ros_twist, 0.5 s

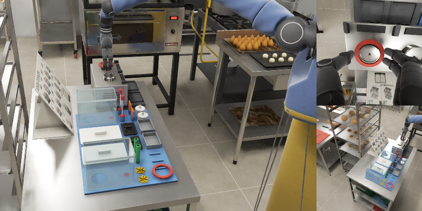R 108 -1189 189, 0 -1 -100, 70 71 -1, 80, tips 0 -52 177, 15 50 178, -15 50 178. Base. Camera 1535 -42 1000, -75 -42 -51, -51 86 6

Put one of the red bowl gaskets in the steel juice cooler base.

twist: {linear: {x: 0.001, y: 0.000, z: -0.018}, angular: {x: 0.00, y: 0.00, z: 0.00}}
gripper: {position: 0.065}
thumb: {thumb_x: 0.000, thumb_y: 0.000, thumb_z: 0.000}
index: {index_x: 0.000, index_y: 0.000, index_z: 0.000}
middle: {middle_x: 0.000, middle_y: 0.000, middle_z: 0.000}
cmd_vel: {linear: {x: 0.000, y: 0.000}, angular: {z: 0.000}}
